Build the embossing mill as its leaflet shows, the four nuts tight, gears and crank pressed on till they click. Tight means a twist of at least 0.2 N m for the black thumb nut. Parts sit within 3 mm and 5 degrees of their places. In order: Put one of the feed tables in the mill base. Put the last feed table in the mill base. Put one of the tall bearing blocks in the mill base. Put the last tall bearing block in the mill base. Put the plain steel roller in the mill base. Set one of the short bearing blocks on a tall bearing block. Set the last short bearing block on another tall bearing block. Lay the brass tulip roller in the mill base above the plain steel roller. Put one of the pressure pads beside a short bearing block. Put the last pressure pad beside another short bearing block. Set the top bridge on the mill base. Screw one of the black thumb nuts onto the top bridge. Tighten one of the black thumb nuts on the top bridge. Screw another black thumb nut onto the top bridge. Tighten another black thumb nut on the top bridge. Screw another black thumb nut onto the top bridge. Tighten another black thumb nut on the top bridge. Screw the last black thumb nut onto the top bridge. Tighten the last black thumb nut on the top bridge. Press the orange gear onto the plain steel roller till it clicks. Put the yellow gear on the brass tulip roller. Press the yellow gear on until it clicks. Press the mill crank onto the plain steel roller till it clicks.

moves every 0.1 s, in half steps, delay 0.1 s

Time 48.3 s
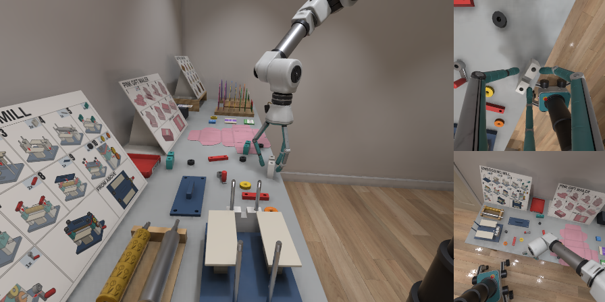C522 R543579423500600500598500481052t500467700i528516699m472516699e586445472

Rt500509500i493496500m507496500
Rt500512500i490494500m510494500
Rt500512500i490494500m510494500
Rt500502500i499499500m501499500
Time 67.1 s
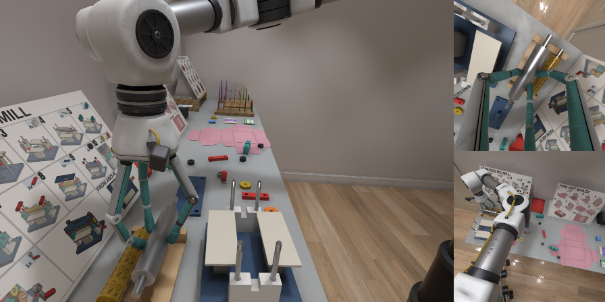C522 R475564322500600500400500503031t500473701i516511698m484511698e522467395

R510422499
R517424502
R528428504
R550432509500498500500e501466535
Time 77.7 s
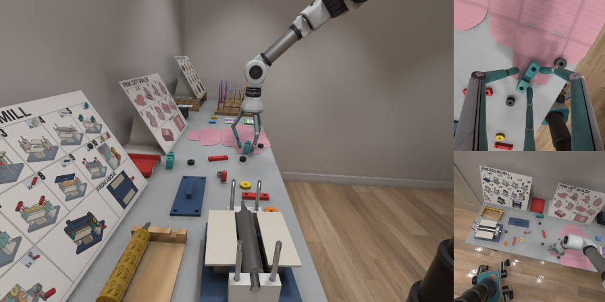C522 R527582469500600500598500478050t500468700i527515700m473516700e592446474

Rt500511500i490495500m510494500
Rt500505498i494497498m505497498
Rt500508497i491494496m509495497
Rm507494497
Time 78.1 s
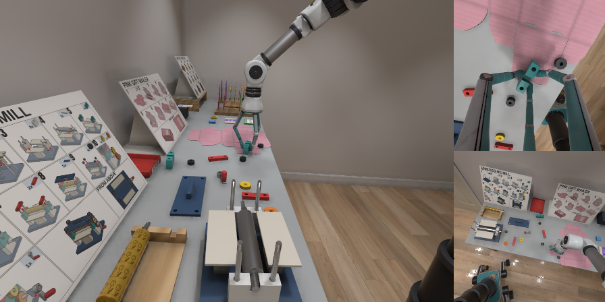C522 R527582469500600500598500478025t500480700i515510700m484510700e592446474

Rt500509498i494494498
Ri496493499m503494499
R505496496t500508498
hold
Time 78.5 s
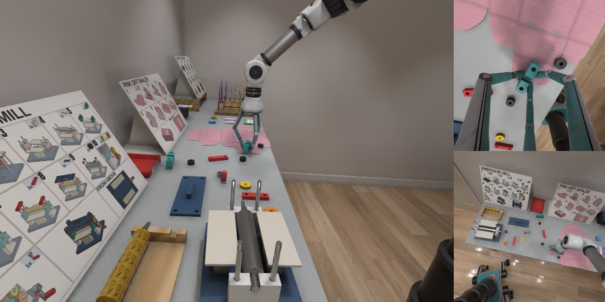C522 R527582469500600500598500478021t500481699i513509699m487509698e592446474

R504496497
hold
Ri497492498m502493498
R502492496
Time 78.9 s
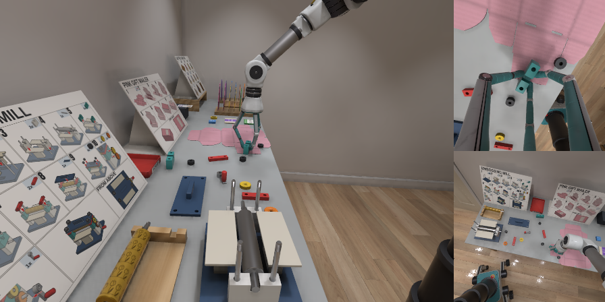C522 R527582469500600500598500478021t500481699i513509699m487509699e592446474

R503470495
R501444489500496500500
R499420465500486500500i498493498e538492509
R498408437500474500500
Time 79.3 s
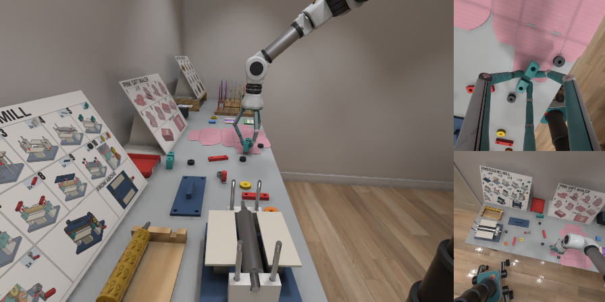C522 R527577469500600500598500479021t500480700i513508699m487508698e594445474

R493418405500460500500i499493498m501494499
R491436383500448500500
R488452368500442500500i493496498m506496498
R487462361500438500500
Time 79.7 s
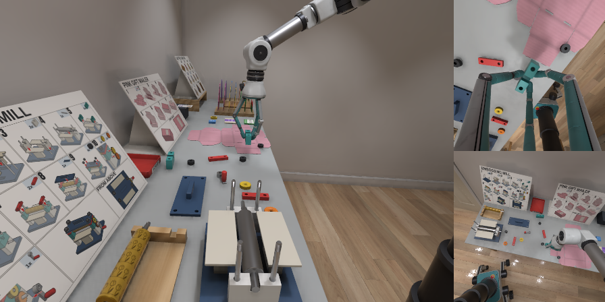C522 R525565454500600500600500500021t500480700i513508698m487508698e599444475

R488464359501438498500
R488466359501438498500
R488466359500440500500
R488466359500438500500
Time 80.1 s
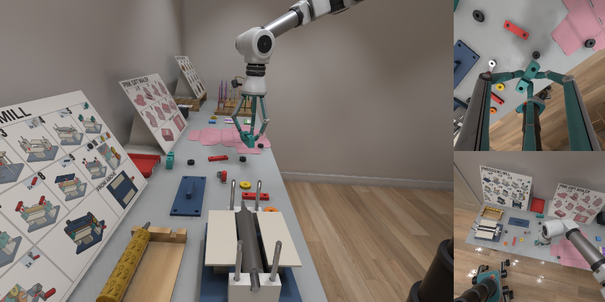C522 R523560433500600500594500534019t500480699i510509698m488509698e591444473

R489466357500438500500
R489466357498438499500i496494498m504495498
R489466357498438499500
R490466360500438500500
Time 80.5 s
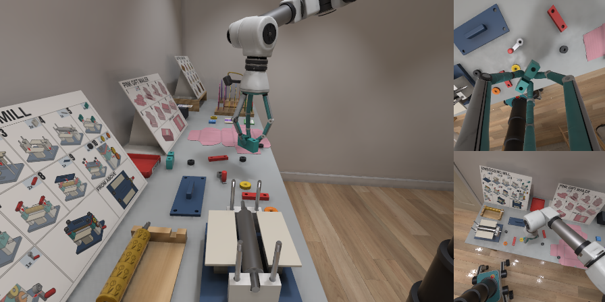C522 R520555410500600500578500563019t500480699i510509698m488509698e579447469

R490466360500438500500
R491466358500438500500e402510442
R488466359499440502500
R488464359499438502500
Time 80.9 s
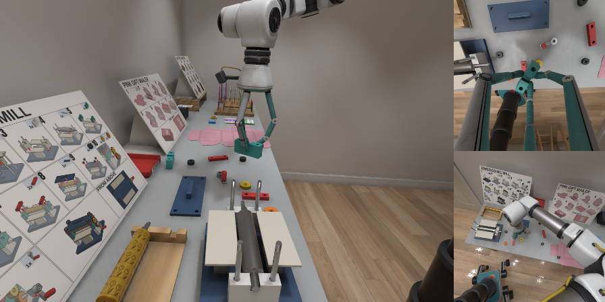C522 R518551388500600500552500585019t500480699i510509698m488509698e564450462

R490464360500438500500
R490466360500438500500
R491468365500442500500i497493498m503495499
R491472374499446502500
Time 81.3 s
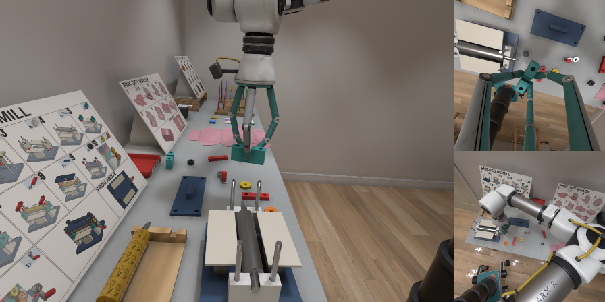C522 R515546367500600500521500598019t500480699i510509698m488509698e547451449

R493488403499458502500
R498506433499472502500
R501514464500484500500i496495498m504496498
hold
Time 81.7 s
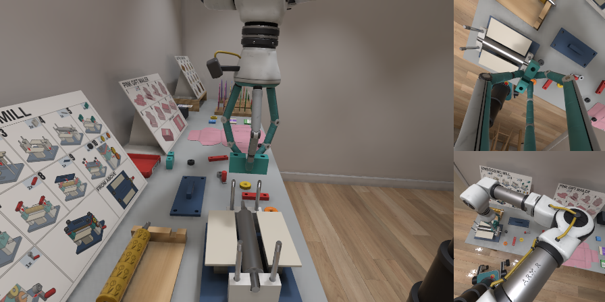C522 R514545352500600500499500600019t500480699i511509698m489509698e537452436

hold
hold
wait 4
R502498501m502495499
hold
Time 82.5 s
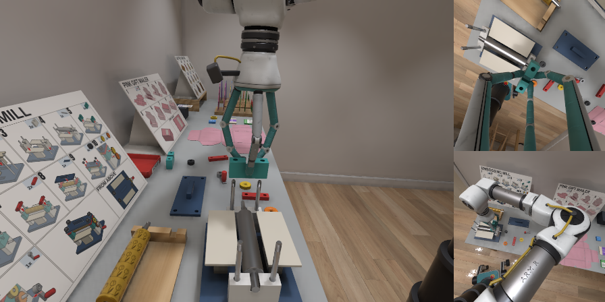C522 R514546351500600500497500600019t500480699i511509698m489509698e535453434

hold
Rm504495498
hold
hold
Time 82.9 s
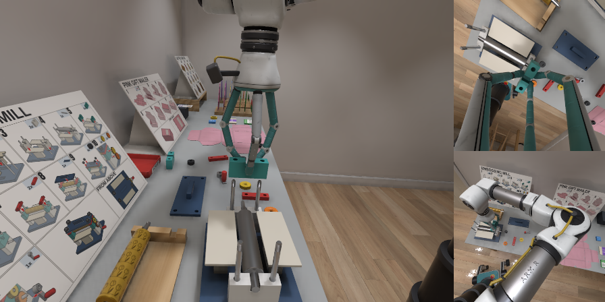C522 R514546351500600500497500600019t500480699i510509698m489509698e535453434

R503500499498500499500
R503504499496500498500
R503508499494500499500
R503512499494500499500
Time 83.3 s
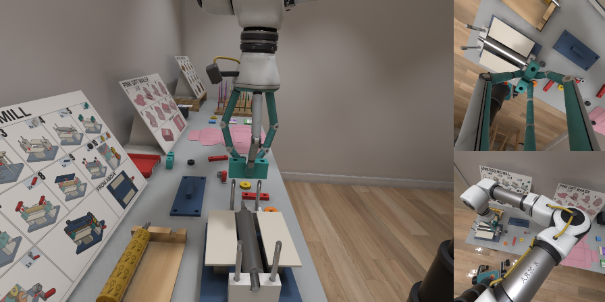C522 R514546351500600499497501600019t500480699i510509698m489509698e536453435

R503514499
R503514499
R503518499
R503518499e500500500
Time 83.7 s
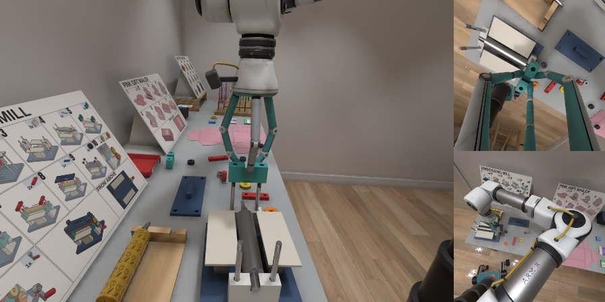C522 R514549351501600497497503600019t500480699i510509698m489509698e537454436

R503516499
R501508498
R502504496
hold
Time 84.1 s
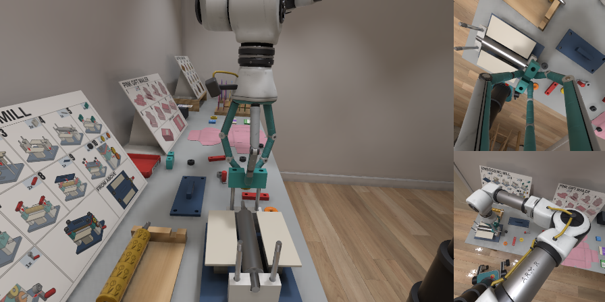C522 R514551351501600497497503600019t500480699i510509698m489509698e536455435

R504500497
R504498500
R504498502
hold
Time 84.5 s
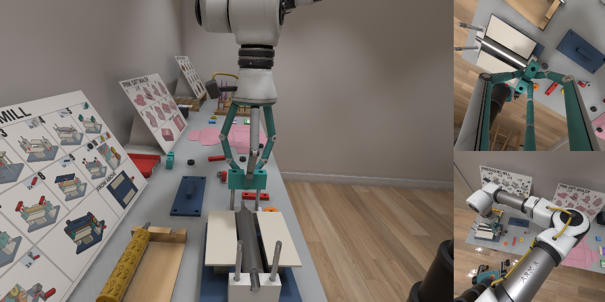C522 R514552351501600497497503600019t500480699i510509698m489509698e536455435

R502500501
R501502498
R502502496
hold
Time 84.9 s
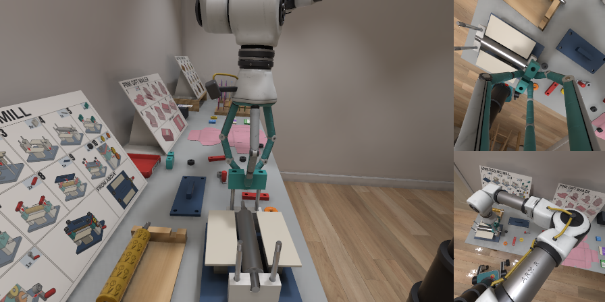C522 R514552351501600497497503600019t500480699i510509698m489509698e536455435

hold
hold
R503516499
R503536499
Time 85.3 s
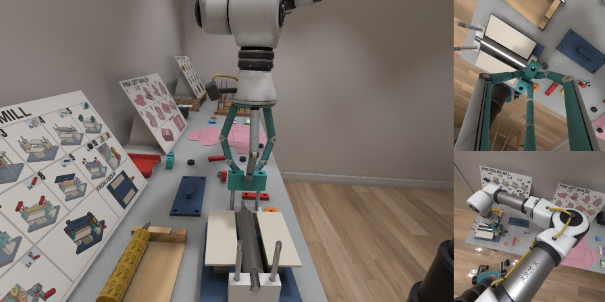C522 R514553351501600497497503600019t500480699i510509698m489509698e536455435

R503556499
R504562497
R503554499
R503542499
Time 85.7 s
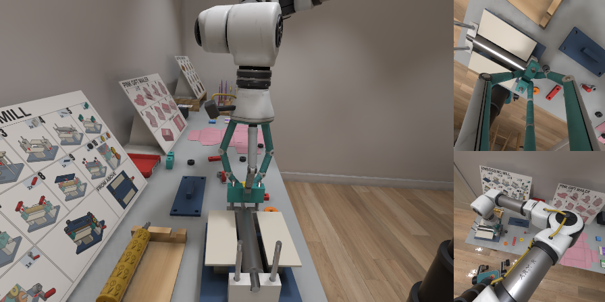C522 R514561351501600497497503600019t500480699i510509698m489509698e536458434

R504524500
hold
hold
hold
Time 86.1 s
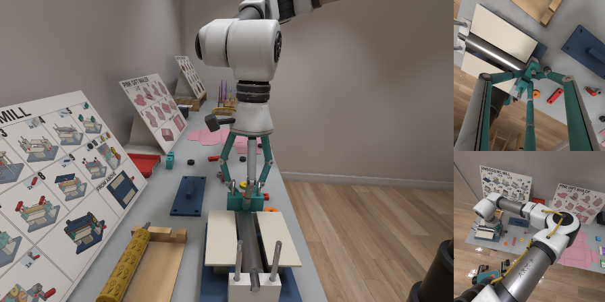C522 R514566351501600497497503600019t500480699i510509698m489509698e535460433

hold
Rt500504499i498497499m501498499
Rt500501500i500500501m500500501
Rt500499500i501500500m499500500
Rt500498500i502501500m498500500
Rt500498500m498501500
Rt500497500i503501500m497501500
Rt500492500i510504501m490504501
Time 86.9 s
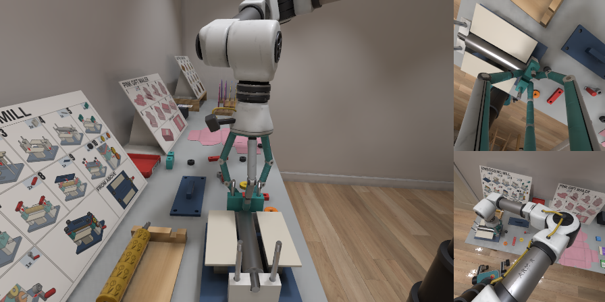C522 R514566351501600497497503600023t500478700i512510698m487510698e535460433

Rt500489500i514506501m486506501
Rt500493500i512505501
Ri507503500m493503500
Ri503501500
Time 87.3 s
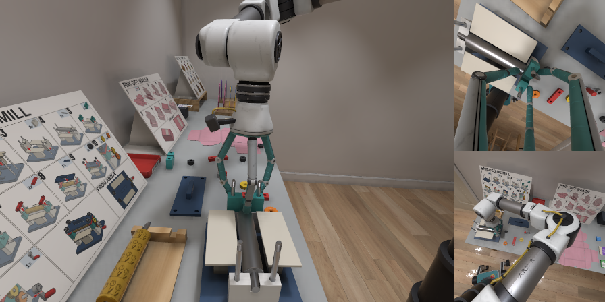C522 R514566351501600497497503600048t500467700i525516699m475516699e535460433

Ri502500500
R501484498
R501458498
R499422502500504500500
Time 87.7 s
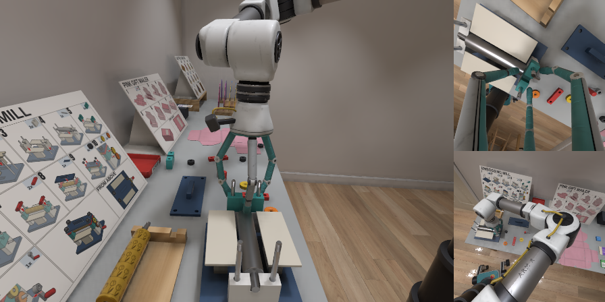C522 R514565351501600497497503600052t500467700i528516699m472517699e535460433

R496392507500512500500
R490386518501532498500
R478402531502556496500e520460534
R469432545502578496500
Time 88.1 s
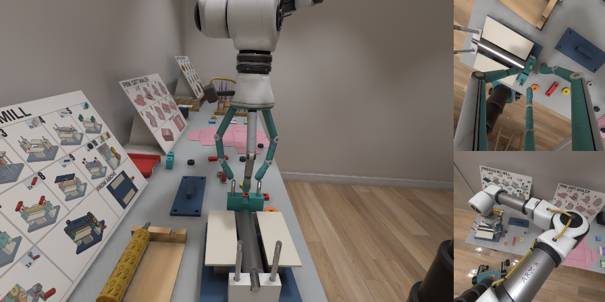C522 R513552352501600496503504600052t500467700i528516699m472517699e537455436

R460462556502594496500
R458482561502602496500
R457490563502606496500
R455496562504606497500
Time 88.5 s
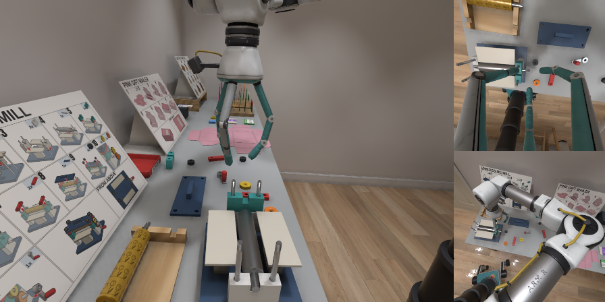C522 R507544360501600497547502588052t500467700i528516699m472517699e541452442

R455496562504606497500
R454498564504606497500
R454498564503608499500e520492522
R454498564503608499500
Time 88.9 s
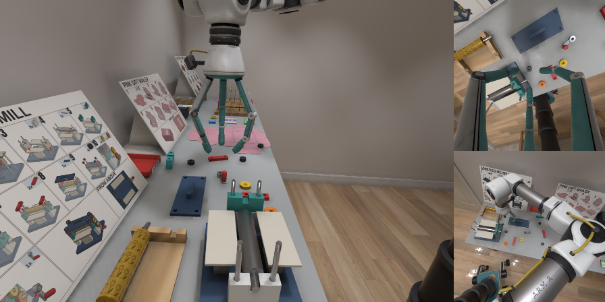C522 R499543370502600497588500548052t500467700i528516699m472517699e544452446

R455496562503608499500
R454498564501608498500
R455496562501608498500
R454498564503608499500
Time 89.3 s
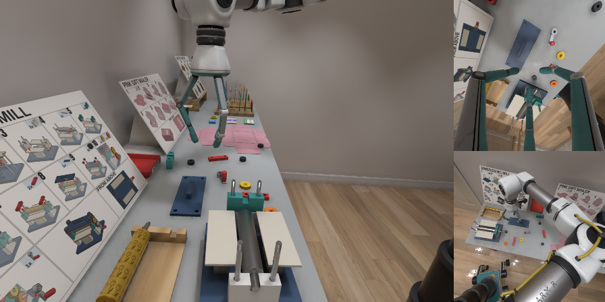C522 R492543380501600498600499491052t500467700i528516699m472517699e547451448

R457498563503608499500
R455498562503606499500
R455496562503606499500
R454496564503608499500
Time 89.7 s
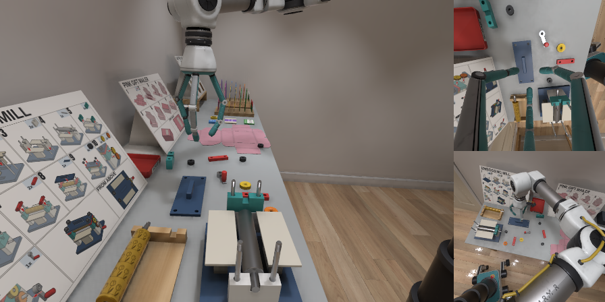C522 R484544391501600498578498437052t500467700i528516699m472517699e549451450

R454496564503608499500e498496499
R454496564503608499500
R455496562502608501500
R455496562502608501500
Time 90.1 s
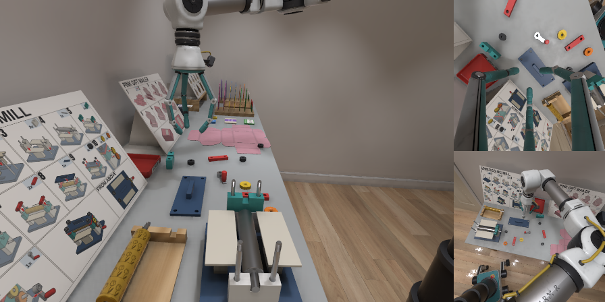C522 R477543401501600499530499404052t500467700i528516699m472517699e549451450

R457498563502608501500
R457498563500608500500
R455496562500606500500
R455496562502606501500
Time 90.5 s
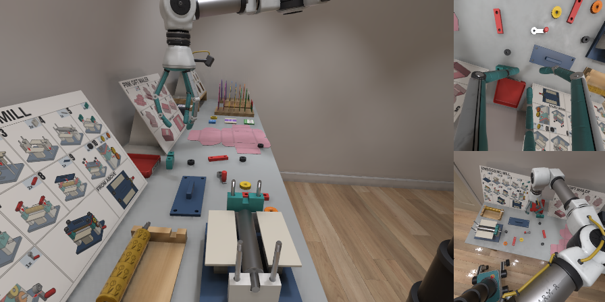C522 R469543411501600499471499404052t500467700i528516699m472517699e548451449

R454496564502608501500
R456500565502608501500
R457504563502608501500
R462512552502592501500e472508471
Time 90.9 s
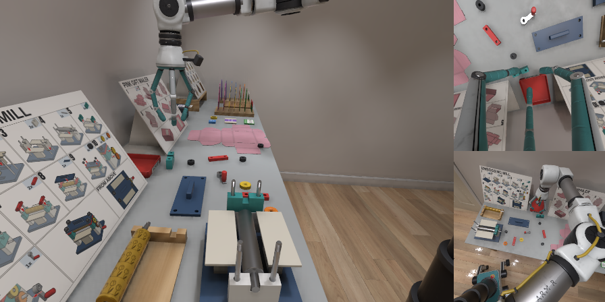C522 R462543421500600499423500436052t500467700i528516699m472517699e546452447

R473520538502568501500
R482524524502544501500
R491526516502528501500
R495530509500522500500e488512480
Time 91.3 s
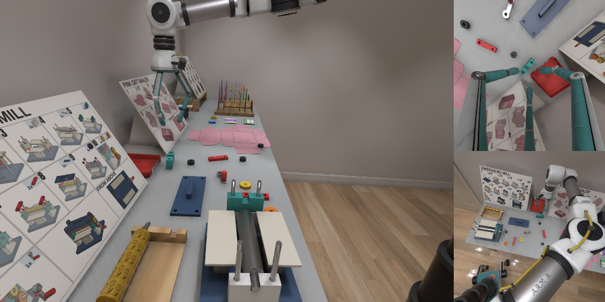C522 R456547429501600500404500474052t500467700i528516699m472517699e543453444

R498534504500518500500e479494475
R496542507500518500500e476486469
R494570511501514503500e472508464
R496594511501512503500e475534459
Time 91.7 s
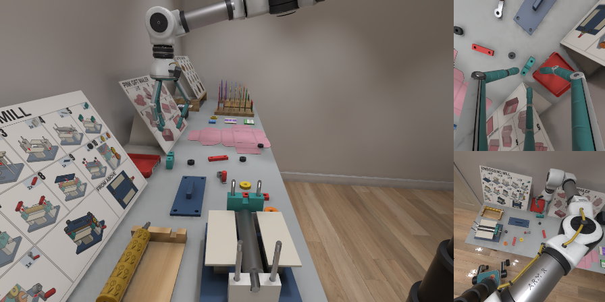C522 R455553430501600499401501485052t500467700i528516699m472517699e540453441

R501600507e476556460
R504586502
R504554500
hold
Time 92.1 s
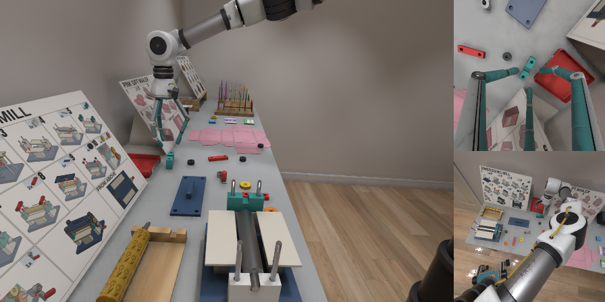C522 R454567431501600500401501490052t500467700i528516699m472517699e537458435

hold
hold
hold
hold
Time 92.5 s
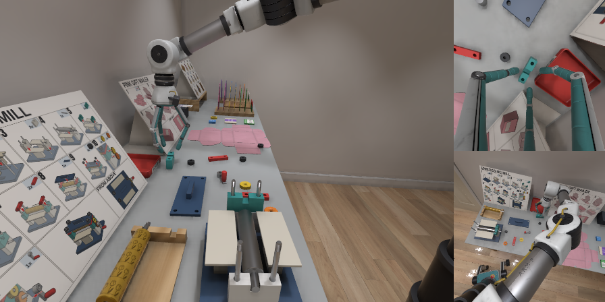C522 R454571432500600500401500490052t500467700i528516699m472517699e537460435

hold
hold
R506494497
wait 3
R504510500
R504528500500498500500
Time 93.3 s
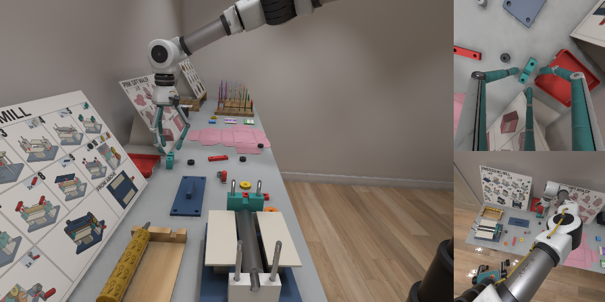C522 R454571431500600500401500490052t500467700i528516699m472517699e537459435

R504544500
R503550499
R504546500
R505536498
